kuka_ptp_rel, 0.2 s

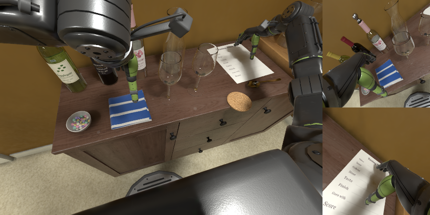R joints 56 55 -19 50 64 -73 -27, 568 -581 61, 1 0 -100, 100 6 1, 96, tips 15 -13 123, 21 104 125, 4 107 125, -13 107 121, -28 103 103. L joints 119 16 -88 122 83 -94 105, 361 -17 210, 0 0 -100, -100 0 0, 96, tips 15 12 123, 21 -106 124, 4 -106 125, -13 -107 122, -28 -104 102. Torso joints 317. Camera 90 -22 473, 53 -15 -83, -28 -96 0

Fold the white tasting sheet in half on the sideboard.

R: PTP_REL {A1 -3.16, A2 -0.03, A3 0.68, A4 1.38, A5 0.26, A6 2.24, A7 0.29}
